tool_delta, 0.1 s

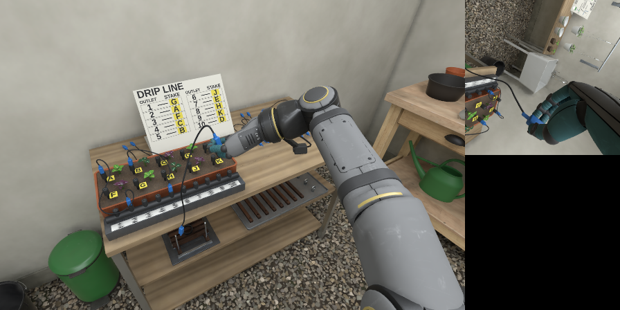R -28 312 426, -56 46 69, -72 14 -68, 8, tips 13 27 104, 18 47 105, 4 48 105. Base. Camera 1544, 0 63 78, 100 0 0

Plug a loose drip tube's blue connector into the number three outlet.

R500501500500500500492t503516494i499490496m500494497 B497544500
